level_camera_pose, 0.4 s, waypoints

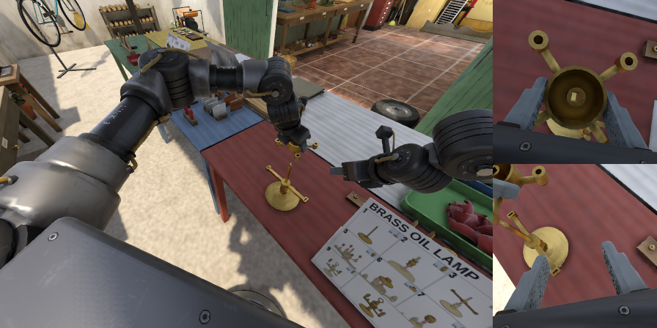R 291 419 345, -10 77 63, 99 0 15, 59. L 176 439 481, 39 87 31, 61 0 -79, 60. Base. Camera 702, 0 75 66, 100 0 0
R573605336490577563599500515059 L544610370539587531561500421060 B500500500

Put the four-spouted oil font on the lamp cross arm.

L540611357539587531561500421050
